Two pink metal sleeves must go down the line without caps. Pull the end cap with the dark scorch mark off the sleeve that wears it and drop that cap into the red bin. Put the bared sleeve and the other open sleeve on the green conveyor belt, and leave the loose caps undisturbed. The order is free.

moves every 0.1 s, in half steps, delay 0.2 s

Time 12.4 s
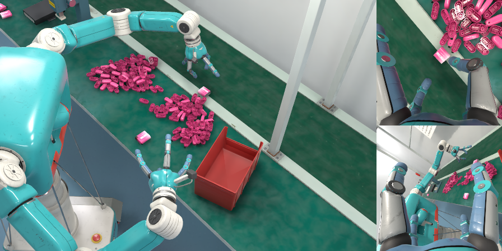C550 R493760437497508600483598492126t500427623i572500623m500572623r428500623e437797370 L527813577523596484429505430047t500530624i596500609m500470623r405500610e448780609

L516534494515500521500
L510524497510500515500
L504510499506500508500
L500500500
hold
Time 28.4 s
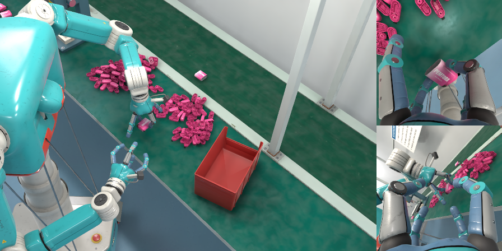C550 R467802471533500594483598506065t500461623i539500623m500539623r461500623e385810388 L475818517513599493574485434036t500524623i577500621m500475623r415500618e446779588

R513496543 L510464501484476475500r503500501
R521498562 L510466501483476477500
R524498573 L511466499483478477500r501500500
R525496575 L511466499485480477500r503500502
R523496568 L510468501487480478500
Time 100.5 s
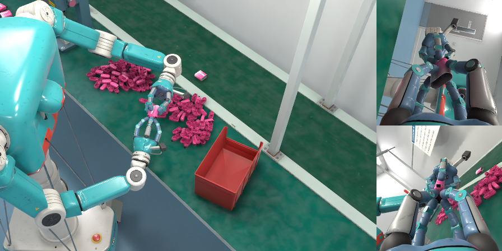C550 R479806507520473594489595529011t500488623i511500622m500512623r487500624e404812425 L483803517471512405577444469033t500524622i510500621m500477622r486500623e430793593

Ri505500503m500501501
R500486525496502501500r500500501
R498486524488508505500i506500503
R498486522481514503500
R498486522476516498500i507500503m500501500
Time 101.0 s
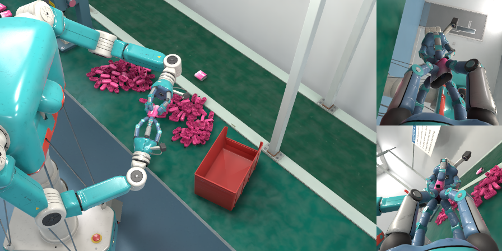C550 R480806507521475595488595527012t500488623i510500622m500513624r486500624e404812425 L483803517471512405577444469033t500524622i510500621m500477622r486500622e430793593

R498484522479516486500t500499500i506500503r500500501
R499486520486510475500m500500499r499500501
R501488521491506473500r498500502
R500488523492502475500m500499500r495500503
R498488522497500487500t500501500m500499500r493500504
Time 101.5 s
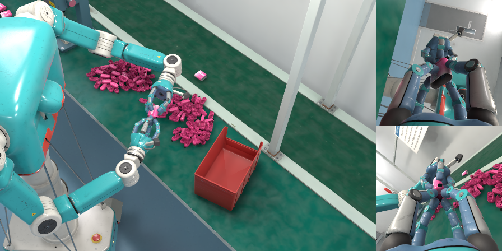C550 R479806507532489594501599511014t500487623i513500623m500514623r492500621e401813418 L483803517471512405577444470033t500524622i510500620m500477622r486500623e430793593

R499488520504496507500r491500505
R502488517510494525500t500502500i498500500r486500508
R502488517512494532500t500503499i497500499r484500508
R502490517511494534500i496500499r482500509
R500490516511494534500i495500498r480500510
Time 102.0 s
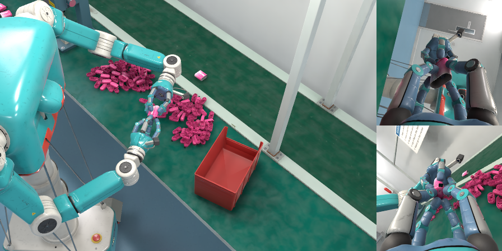C550 R479805507531489594496599513015t500486624i518500626m500514624r496500618e401813419 L483803517471511405577444470033t500524621i510500621m500477622r486500622e430793592

R502490517513494535500t500504498i494500498r478500510
R502490517512494532500t500505498i494500497m500496498r476500510
R502490517509494527500t500506498m500495498r474500511
R502490517507496519500t500508497i495500497m500493497r472500511
R502490517503498511500i494500497r470500511
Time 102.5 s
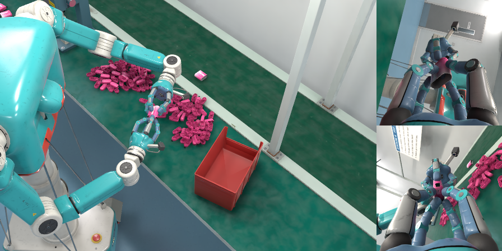C550 R479805507530488595467592522020t500484624i515500625m500517624r496500618e402813418 L483803517471511405578445470032t500523621i509500620m500478622r485500623e430793592

Rt500509497m500492497r468500512
Rt500510496r466500511
Ri493500497m500491496r464500512
Rt500511495m500490496r462500511
R501492511t500512495i493500497m500489495r462500511 L488496482
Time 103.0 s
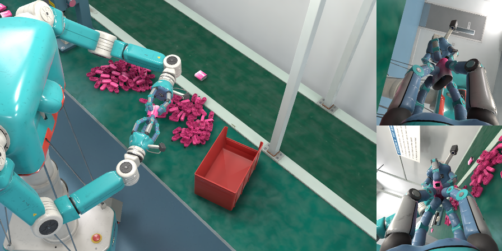C550 R479805507530488595461589524020t500484625i515500624m500517625r495500619e402813417 L483803517471511405578445470031t500523621i508500620m500479622r483500623e430793592

R496494501r461500510 L491496487
R492494498501500498500t500512495i497500499m500490496r463500509 L494494492
R493492502498500491500t500501499i502500501m500501501r470500506 L499494496t500474485i469500472r542500465
R497496497495502486500t500495502i503500501m500505502r512500497 L501494504t500476487i471500476m500534476r540500469
R496498493493502481500t500494502i503500501m500505502r526500494 Lt500474484i469500471m500537472r542500464
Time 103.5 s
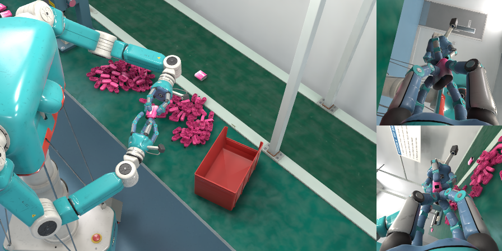C550 R478805506530488594462589524000t500494620i509500622m500507621r461500630e402813417 L482803516470511405577444469031t500523621i507500620m500479622r482500624e430793592

R494498490491504479500t500504497i488500494m500490494r505500498 Lt500478489i474500479m500532480r537500473
R494498490494504478500t500497502i501500501m500502501r512500497 Lt500481491i477500483m500528483r534500477
R496498493495502480500t500497502r511500497
R497498495495502486500i505500502
R499496496496502491500t500489501i511500501m500512501r500500497
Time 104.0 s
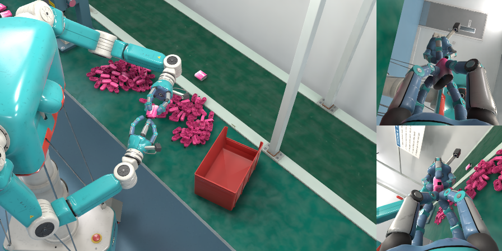C550 R477805504531488594480596519005t500491622i509500622m500509621r476500627e400814416 L483803517470511405577444469031t500523621i507500620m500479622r482500624e430793592

Rt500482500i518500500m500518500r486500498 L500496500
Rt500482499i519500500m500518500r483500499
Rr487500500
Rt500495500i507500500
Rm500503500
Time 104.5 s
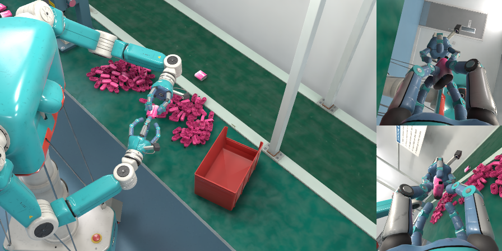C550 R477805504531488594486598517043t500471623i527500623m500527623r473500623e399814416 L483803517470511405577444469031t500523622i507500620m500479622r482500624e430793592

hold
hold
R501498504505496503500t500503499i496500499m500496499r504500499
R502496509513492506500t500512496i483500494m500483494r517500494
R503494511517492507500t500504499i494500499m500494499r506500499
R505494514516492509500t500513496i483500494m500483494r517500494
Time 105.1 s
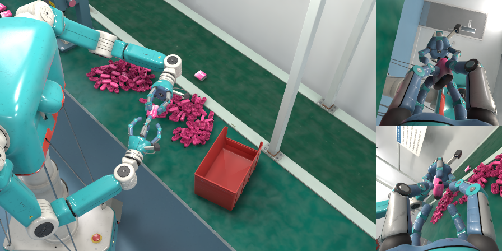C550 R478806504530487595484597518049t500469623i531500623m500531623r469500623e400814417 L483803517470511405577444469031t500523622i507500620m500479622r482500624e430793592

R506492516513492506500t500496502i507500503m500507503r493500503
R504492518508496502500t500495502i508500503 Lm499527484r535500476
R501494511
hold
hold
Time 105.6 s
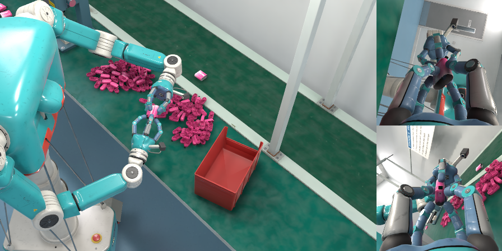C550 R479804507524477594478593529030t500477621i520500621m500520621r480500620e402813424 L483803517470511405577444469031t500523622i507500620m500479622r482500624e430793592

Rt500504500i496500500m500496500r503500500
Rt500512500i488500500m500489500r511500500
Ri488500500m500488500r511500500
Rt500512500i488500500m500488500r512500500
Rt500501498i495500497m500495497r504500498
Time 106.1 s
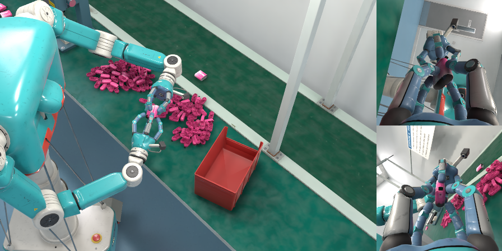C550 R479804508525476594477593529031t500478623i522500624m500523623r477500623e402813424 L483803517470511405577444469031t500523622i507500620m500479622r482500624e430793592

R499496502500498500500t500509494i483500490m500483490r515500491
R499496502t500516488i473500481m500473481r525500482
Rt500517489i473500482r526500482
Rt500515491i475500484r525500483
hold
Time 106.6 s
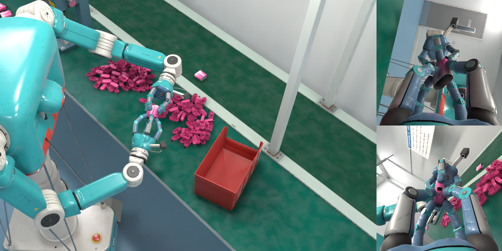C550 R479804508524477594477593529019t500484621i517500622m500517622r483500622e403813424 L483803517470511405577444469031t500523622i507500620m500479622r482500624e430793592

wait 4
Lt500490496i487501493m499515494r520501490
Lt500501500i499500500m500501500r501500500
Lt500501500i501500500m500499500r499500500
Lt500502500i503500500m500498500r498500500
Lt500503500i504500499m500497499r498500499
Lt500507501i512500501m500494500r492500499
Li518500502m500494500r488500498
Lt500503501i516500503m500496501r491500499
Lt500498500i511500501r496500499
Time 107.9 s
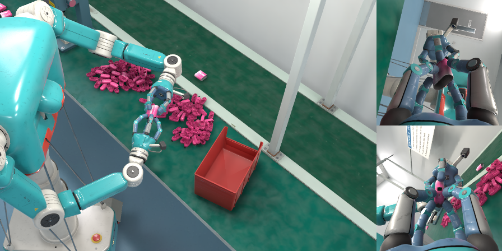C550 R479804508524477594477593529019t500485620i517500621m500517622r483500622e403813424 L483803517470511405577444469040t500528622i512500620m500474622r477500624e430793592

Lt500498500i506500501
Lr501500500
hold
L498496499504498501500
L496494499507494504500
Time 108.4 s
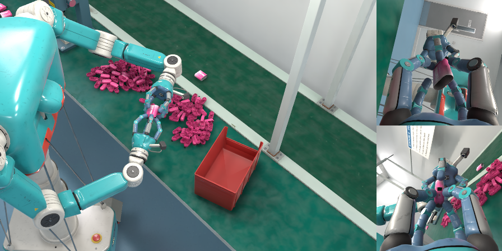C550 R479804508524477594477593529019t500485620i517500621m500517622r483500622e403813424 L483803517470511405577444469046t500530623i529500623m500470623r470500623e430793592

Rt500514492i476500485m499475484r526500482 L496492501511492505500
L494492500517490507500
L494492498516490509500
L494492498512490508500
L496494501507494504500
